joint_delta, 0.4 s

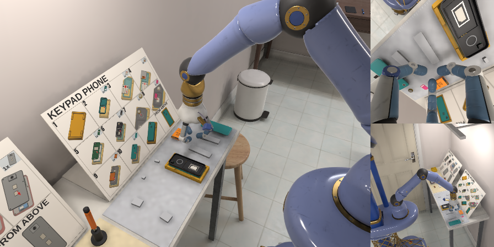R joints 5 43 -3 94 2 44 -34, 559 -68 847, 0 -1 -100, 91 42 -1, 23, tips 0 -20 133, 16 10 133, -17 10 133. Torso joints 524. Base. Camera 264 512 1467, 37 -66 -65, -88 -48 -1

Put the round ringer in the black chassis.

R597551546404461544297501t500500500i500500500m500500500 B500500500
